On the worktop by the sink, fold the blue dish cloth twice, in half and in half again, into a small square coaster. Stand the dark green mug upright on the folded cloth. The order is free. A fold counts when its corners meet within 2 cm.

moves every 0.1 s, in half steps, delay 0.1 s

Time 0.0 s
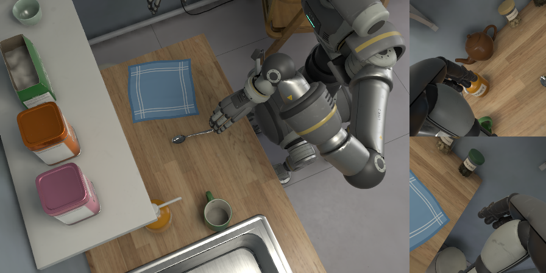C568 R474759459500600500408500461081t513490603i518589604m503590605r489590602l476588586e505752538 L517744362500600500592500539081t513510603i518411604m503411605r489410602l476412586e593735323

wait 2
R501504494496500497500
R503510486491502492500
R505516476487504485500
R508522469481504480500
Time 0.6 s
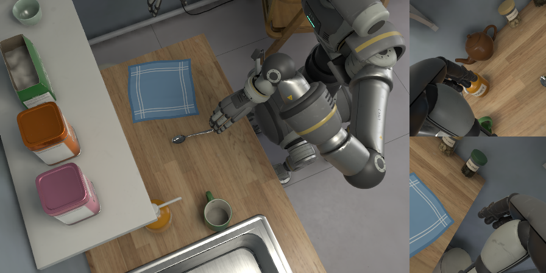C568 R475761456506600494408503462081t513490603i518589604m503590605r489590602l476588586e504753537 L517744362500600500592500539081t513510603i518411604m503411605r489410602l476412586e593735323

R512526460477506473500e497514493
R515530454472510466500e496516491
R517532446467514459500e496524489
R520532439463518452500e496532487
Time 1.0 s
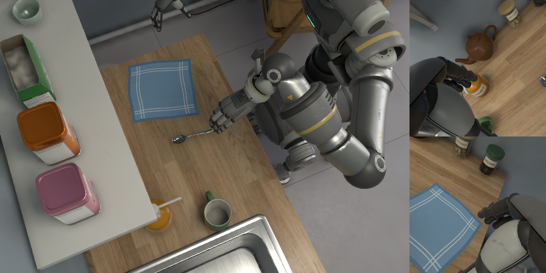C568 R479767445528592473408519466081t513490603i518589604m503590605r489590602l476588586e503757535 L517744362500600500592500539081t513510603i518411604m503411605r489410602l476412586e593735323

R521530435460522443500e497534485
R523528433460526433500e497538483
R520524429458530424500e500542482
R518514428457536416500e501544484
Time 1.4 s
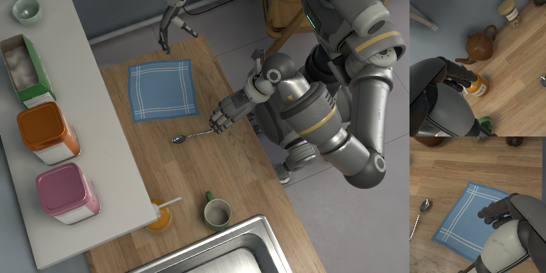C568 R485772429557557441419552472081t513490603i518589604m503590605r489590602l476588586e503765531 L517744362500600500592500539081t513510603i518411604m503411605r489410602l476412586e593735323

R515502432457540406500e503544484
R509486434457540398500e505542487
R503466442456540392500e506536489
R497448453458536390500e507526493
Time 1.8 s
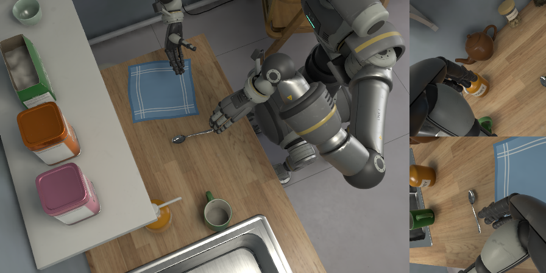C568 R487766414553489416466588467081t513490603i518589604m503590605r489590602l476588586e504774528 L517744362500600500592500539081t513510603i518411604m503411605r489410602l476412586e593735323

R486434467460532390500e505518495
R474432477463530389500e505512497
R462442484466528383500e502510498
R451456492468526380500e502510498
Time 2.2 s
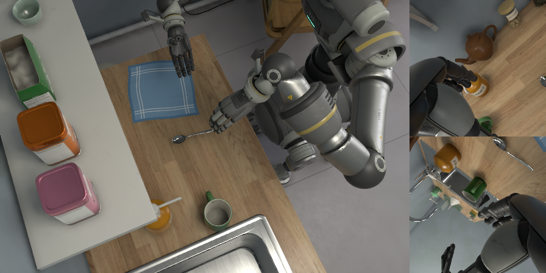C568 R480751409500440420530577443081t513490603i518589604m503590605r489590602l476588586e504777527 L517744362500600500592500539081t513510603i518411604m503411605r489410602l476412586e593735323

R439476500471524376500e502512498
R430496505472522372500e503510496
R429522507474522371500
R435548508479522369500
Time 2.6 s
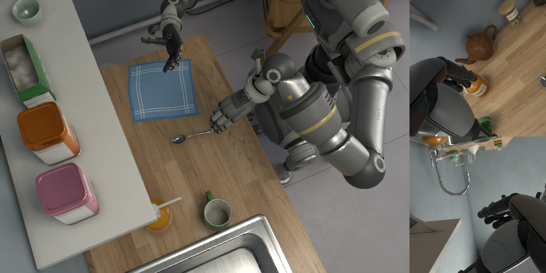C568 R463750410435458437564514424081t513490603i518589604m503590605r489590602l476588586e505779527 L517744362500600500592500539081t513510603i518411604m503411605r489410602l476412586e593735323

R446572508481522368500
R457588510483524368500
R473600513486526371500
R489600516489530378500
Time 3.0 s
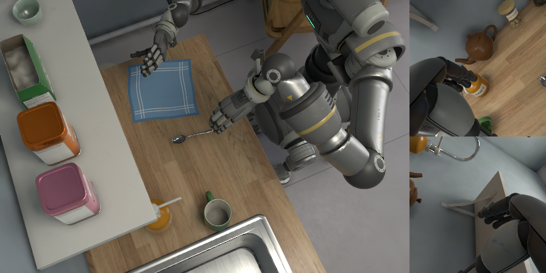C568 R453771412417530452530452417081t513490603i518589604m503590605r489590602l476588586e505780526 L517744362500600500592500539081t513510603i518411604m503411605r489410602l476412586e593735323

R500586520495534391500e495492495
R505564525498538406500e490478498
R504540531501542423500e486472497
R506526534502542435500e487472495
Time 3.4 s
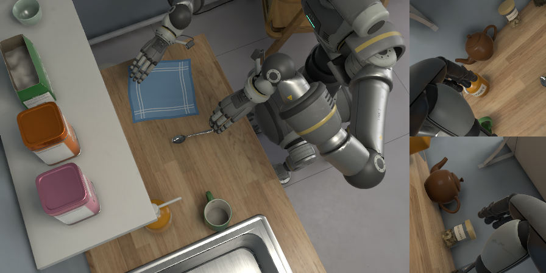C568 R455787418447579470469449420081t513490603i518589604m503590605r489590602l476588586e504777525 L517744362500600500592500539081t513510603i518411604m503411605r489410602l476412586e593735323

R505516538504544446500e486468497
R506510540505544454500e488468498
R508506540504544460500e490470498
R511502539505542464500e490472498
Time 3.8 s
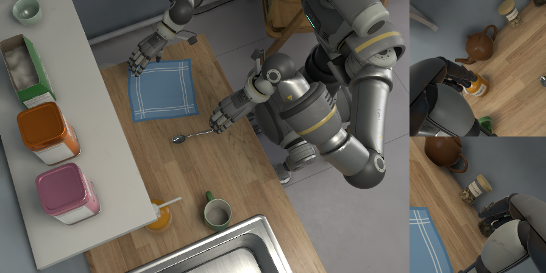C568 R457790427472595485430469436081t513490603i518589604m503590605r489590602l476588586e501771525 L517744362500600500592500539081t513510603i518411604m503411605r489410602l476412586e593735323

R511500539506540469500e492474498
R511500537505538474500e492476498
R512498535506534479500e494478499
R510498531505530483500e496482499
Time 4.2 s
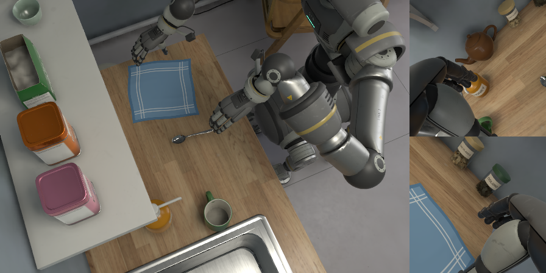C568 R460791436489599495410488458081t513490603i518589604m503590605r489590602l476588586e500766525 L517744362500600500592500539081t513510603i518411604m503411605r489410602l476412586e593735323

R509494526505526487500e496484499
R510496524504522489500e496488499
R507498518504516491500e498490500
R504498513503512494500
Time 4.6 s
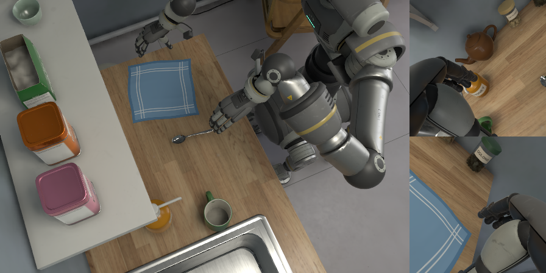C568 R462790441497600498404497473081t513490603i518589604m503590605r489590602l476588586e499763525 L517744362500600500592500539081t513510603i518411604m503411605r489410602l476412586e593735323

R502496509502508498500
hold
R500500500
hold
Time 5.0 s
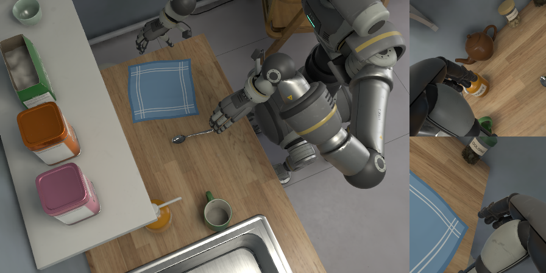C568 R462790442498600499403498477081t513490603i518589604m503590605r489590602l476588586e499763525 L517744362500600500592500539081t513510603i518411604m503411605r489410602l476412586e593735323

hold
R500504500t500502501i500498501m500498500r500498500l500498501 L486512511500504500500t500498501i500502501m500502500r500503500l500502501
R500512500t500506501i500494501m500494500r500494500l500496502 L466530526500506500500t500495501i500506501m500506500r500506500l500504502
R500516500500500498500t500509501i500491501m500491500r500491500l500494503 L445546540500510500500t500491501i500509501m500509500r500509500l500506503
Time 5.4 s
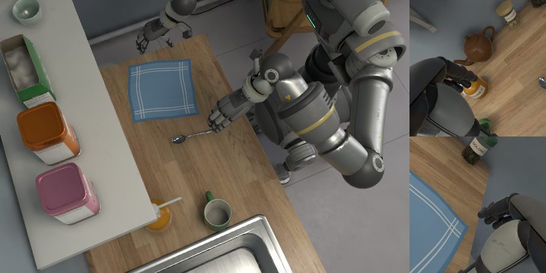C568 R463791442498600500403498477081t513492604i518586605m503587605r490587602l476586587e499763525 L514747364500600500593500537081t513508604i518414605m503413605r490413602l477414587e590736324

R500516500t500510500i500490500m500489500r500490500l500494503 L434556548500514500500t500490500i500510500m500510500r500510500l500506503
R500518500t500507500i500491500m500489500r500490500l500495502 L431560552500516502500t500489500i500509500m500511500r500510500l500505503
R500520500t500505500i500496500m500495500r500495500l501494503 L430562554500516502500t500489501i500505501m500503500r500505500l500506502
R500524500m500499500r500496500 L428562555500514502500t500499500i500501500r500501500l500498499e437522529
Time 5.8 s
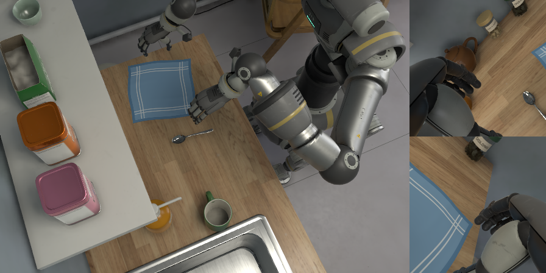C568 R463794442499600500403499477060t513502604i518575605m503575605r490575602l477579590e500765525 L499759375500600500596500527057t513495605i518425606m503425605r490425602l477422591e576741329

R500526500t500513500i500494500m500498500 L426562555500514502500t500499500i500502500m500502500r500502500l500499500
R500526500t500502500i500499500m500498500r500499500 L428562555500514502500t500487499i500506500m500505500l499500500
R500526500t500507500i500497500m500497500 L430564554500516502500t499500500i500499500m500501500r500501500l500502501
R500526500t500496500i500501500m500499500 L436570549500514502500t500497500i500501500m500502500r500501500l500503501
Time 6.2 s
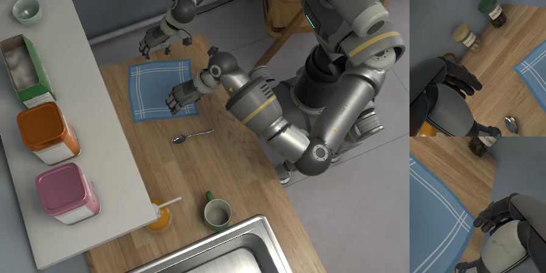C568 R463800442499600500403499476052t513509605i518572606m503573605r490574602l477576591e500768526 L484773387499600500599501516048t513488605i518429606m503427605r490426602l477423591e563747336

R500522500i500501500 L443578542500512502500t500507500i500498500m499500500
R500520500 L455584534500510502500m500501500e472538527
R500518500 L466588526500508500500e479538522
R500514500 L471588521500508500500e486542520
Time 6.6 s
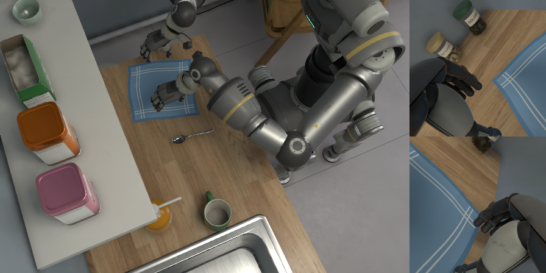C568 R463804442499600500403499476054t513506605i518573606m503573605r490574602l477576591e501769526 L473791395499600500600501508055t513494605i518427606m503427605r490427602l477425592e556756343

R500514500 L474588519502508502500e488544520
R500510500 L481570515
R502508500 L488550510500502500500
L493524505500502500500
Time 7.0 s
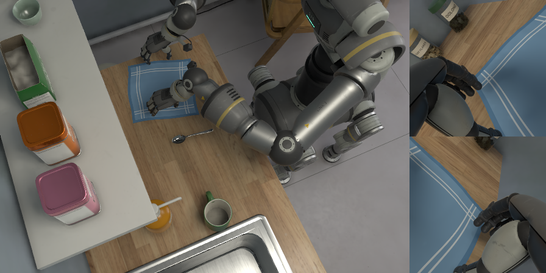C568 R463807442499600500403499477055t513506605i518573606m503573605r490574602l477576591e501770526 L469806398498600500600502504055t513494605i518427606m503427605r490427602l477425592e554763347

hold
hold
R500500500
R500504500 L500502500
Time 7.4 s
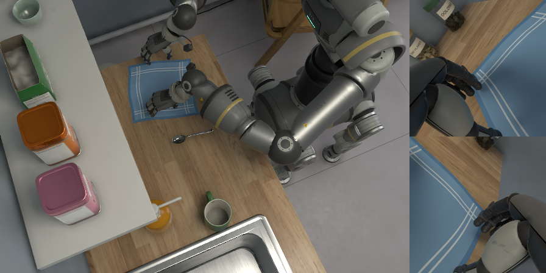C568 R463807442499600500403499477055t513506605i518573606m503573605r490574602l477576591e502770526 L469807398498600500600502504055t513494605i518427606m503427605r490427602l477425592e554764347

R500516500 L500514500
R500526500 L500528500
R498530500 L500530502498500500500
R498526500 L500528502
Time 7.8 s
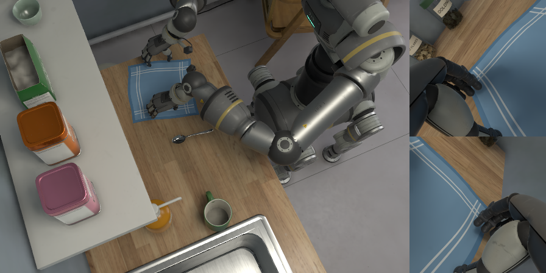C568 R463812442499600500403499477055t513506605i518573606m503573605r490574602l477576591e502772526 L469811398498600500600502504055t513494605i518427606m503427605r490427602l477425592e554766348

R500522500e500502500 L500524500
R502520500 L500520500
R500512500 L500512500
hold
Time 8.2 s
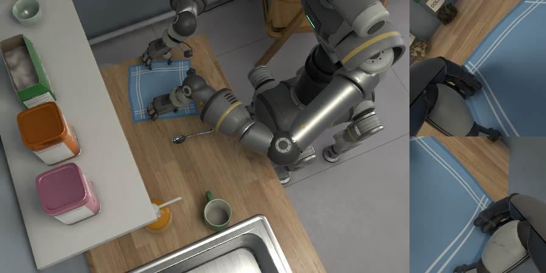C568 R463815442499600500403499477055t513506605i518573606m503573605r490574602l477576591e502773526 L469816399498600499600502504055t512494605i518427606m503427605r490427602l477425592e554768348

Lt500499500i500498500r500501500l500501500
Lt500491500i500502500m500503500r500504500l500505500
Lt501484499i500506500m500505500
R500504500 L500504500t501483498i500508499m500505499r500504500
R500506500 L500506500t501489498i500507499m500505499r500505500l500504500
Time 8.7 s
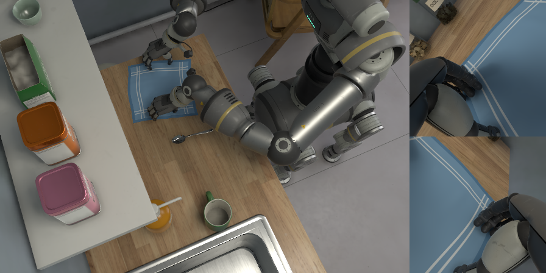C568 R463815442499600500403499477055t513506605i518573606m503573605r490574602l477576591e502773526 L469816399499600499600501504041t513484604i518430606m503431605r490430602l477430592e554769348

R500508500 L500508500i500506499m500506499r500508500l500507500
Rm500501500 Lt500500501i500503500m500506500r500508500l500508500
Lt499502501r500506500l500506500
R500510500t500501500i500499500m500498500r500498500l500498500 L498508498t499503501r500504500
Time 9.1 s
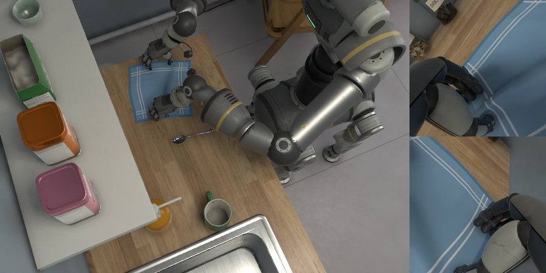C568 R463816442499600500403499477055t512506604i518573606m503573605r490574602l477576591e502773526 L469816399498600499600502504028t513477603i518436605m503437604r490439602l477437592e554769348

Rt500505500i500496500m500495500r500495500l500494500 L498510498t500505501m500500501r499500500l500500501
L500510500t499508501i500499500m500497501r500495500l500496500
R498508500i500496500m500495500r500495500l499496500 Lt499510501i500498500m500495500r500493500l500493500
Rt501505500i500496500 Lt499510501i500497500m500495500r500494500
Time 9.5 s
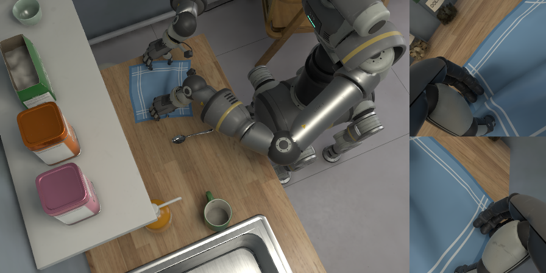C568 R463816442499600500403499476051t512506604i518570606m503569605r490569602l477570592e502773526 L469816399498600500600502504030t513479604i518436605m503438605r489438602l477436592e554769348

Rt501505500l500499500 Lt500511501m500496500r500497500
Rt501505500 Lt500511501
R500508502t501507500i500497500m500498500r500496500l500496500 L500508498t500511501m500498501
Rt501513499i500494499m500497499r500494500l500494500 Lt500510501m500500501
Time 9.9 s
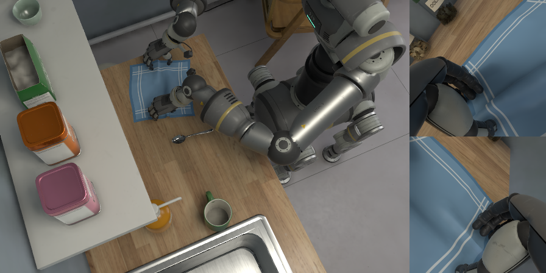C568 R463816442499600500403499476046t512508604i518567606m503566605r490567602l477568592e502773526 L469816399498600500600502504039t513485604i518433605m503433605r489434602l477432592e554769348

R500506502t502517498i500492499m500495499 Lt500509500
Rt502516498i500492499m500495500r500495500l500496500 Lt500501500i500501500m500502500r500502500l500501500
R498506500t501512498i500493499m500494500r500495500l500495500 Lt500495500i500505500m500505500r500505500l500504500
Rt500508499i500493499m500494500r500494500l500494500 Lm500505500r500505500
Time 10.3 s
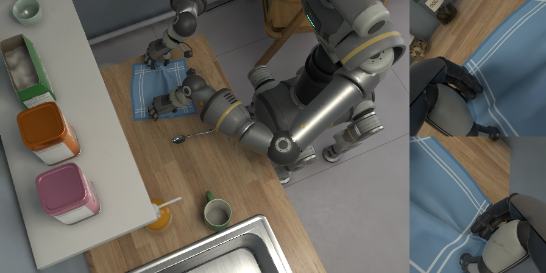C568 R463816442499600500403499476023t514525603i518559604m503561604r490560602l477562592e502773526 L469816399498600500600502504045t512491604i518434605m503434605r489434602l477432592e554769348

R500508500t500506499i500494499m500495500r500495500l500495500 Li500505500m500505500r500505500l500504500
Ri500495500m500496500r500495500l500495500 L500510500t501495500i500504500m500504500l500504500
R500510500t500500501r500496500l500496500 Lt501495500
Rt499497502i500499501r500496500l500496500 Lt501495500
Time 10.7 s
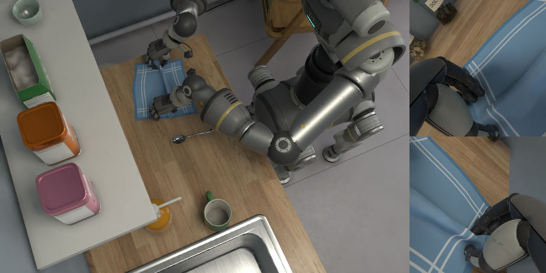C568 R463816442498600499403498477009t514531602i518552604m504554604r490554602l477555592e502774526 L469816399499600499600502504036t512488604i518440605m504440605r489440602l477438592e554769348

Rt499496502m500499501r500496500l500497500 Lt501494500
R500512500t499495501m500499501l500497500
Rm500498501r500497500l500497500 Lt501497500
Lt501493499i500503499m500502499r500504500l500504500
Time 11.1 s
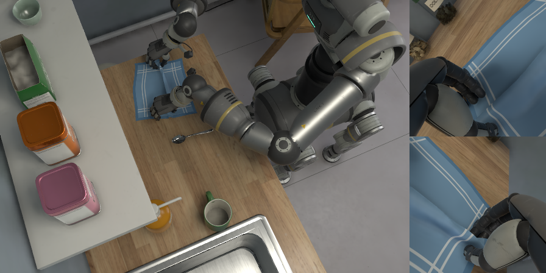C568 R462816441498600499403498477010t513529603i517551604m504552604r490549602l476550592e502774526 L469816399499600499600501504033t512486605i518441605m504441605r489440602l477439592e554769348

Rt500495502m500500501 Lt501487498i500506499m500504499r500506500l500506500
Ri500502501 Lt502484497i500507499m500504499
R502512500 Lt502486497i500506499m500504499r500504500l500504500
R502510498t500498501i500500501m500500501r500499500l501499500 L498508502t501491498i500505499m500504500r500504500l500504500
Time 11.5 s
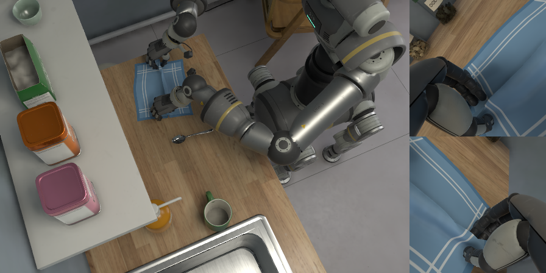C568 R462816441498600499403498477010t513529603i517551604m504551604r490548602l476549592e502774526 L469816399498600499600502504013t513472602i518448604m504445604r489446602l477445592e554769348

Rt500503500i500497500m500498500 Lt500495499i500504499m500504500r500504500l500504500
Rt501508498i500494499m500497500r500498500l500499500 L500508502t500497500i500504500m500503500r500503500
Rm500497500l500498500 L500510500t500497500i500503500m500503500r500503500l500503500
Rt501503499i500498499r500498500l500498500 Lt500497499i500503500r500503500l500503500
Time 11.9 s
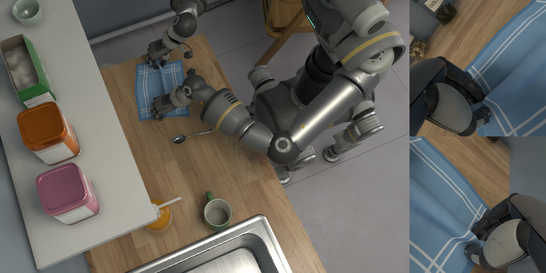C568 R463816441498600499403498477001t513534602i517547604m504548604r490546602l477548592e502774526 L468816399498600499600502504003t514467601i517452603m504450603r489451602l477449592e554769349

Rt500499500i500500501r500498500l500498500 Lt500496499i500503500m500503500r500503500l500503500
R500512500t500500501i500499500 Lt500496499i500504500r500503500l500503500
Rt500505499i500497499m500498500l500499500 L502512500t500496499
Rt501509497i500495498m500498499r500499500l500499500 Lt500495499i500505499m500502500r500502500l500502500
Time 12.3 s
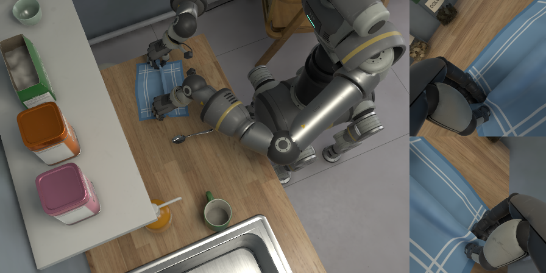C568 R463816441498600499403498477000t513534603i517546604m504546604r490544602l477546592e502774525 L468816399497600499600503504001t513466602i518453604m504452604r489454602l477453592e554769349

Rm500497499r500498500l500498500 Lm500503500r500502500l500502500
Rt501509497 Lt501494498i500505498
Lt501493498i499506499m500503500r500502500l500502500
hold
Li499506498
Lt500492497i500507497m500503499r500502500l500502500
hold
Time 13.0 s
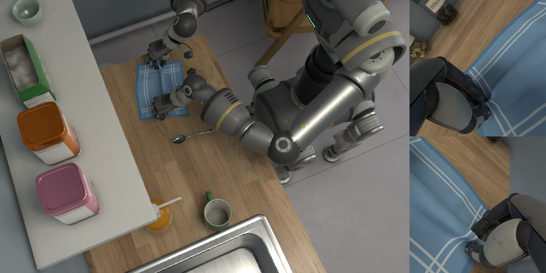C568 R463816441498600499403498477000t513534603i518546604m503546604r490542603l477544592e502774525 L468816399497600500600503504000t514466602i517454604m503455604r489458603l477457592e554769349

R500508500 L500510498i500507498
R498492500 L498494498
R496472501i499494498 L496474497
R489450502m500497499 L491452496500500498500i499507497m500503499r500501500l500501500
R487442502 L488440498t501491497
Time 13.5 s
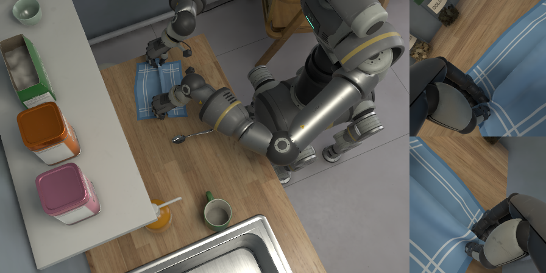C568 R462810441499600500403499476000t513534603i517547604m503546604r490542602l477544592e501772526 L468811398499600500600501504000t514466602i517455605m503456604r489459602l477457592e553767348

R482442499i500493498m500497499 L482442497
R476448497t501509497r500499500 L476448495500500498500
R472450497m500497499l500499500 L473450495t501491497i500508497e483466513
R472452497t501510496 L472452497
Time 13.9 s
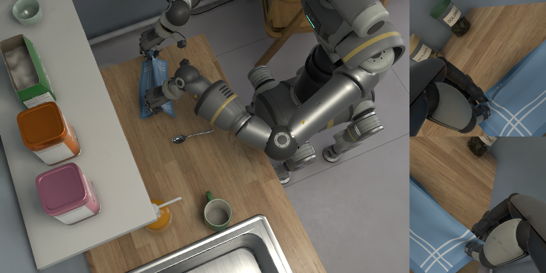C568 R457798441499600500403499477000t513534603i517546605m503545604r490542603l477544592e499767524 L463798398500600500600500504000t513465602i517454605m503456605r489460602l477458592e550760350

R476460495i500493497m500496499r500499500 L476460497
R480472496 L480472496
R490486498l500499500 L488486498
Rm501497499
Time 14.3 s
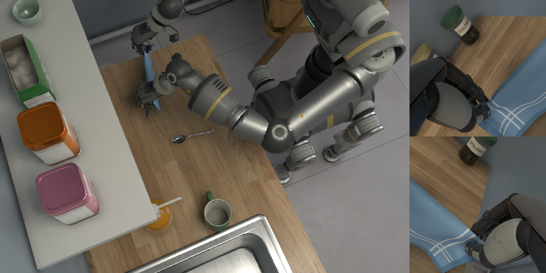C568 R453791440499600500403499476000t513535603i518546605m503544605r490541603l476543592e498764521 L459791397500600500600500504000t514465603i517454605m503456605r489460602l477458592e547756353

hold
hold
hold
hold
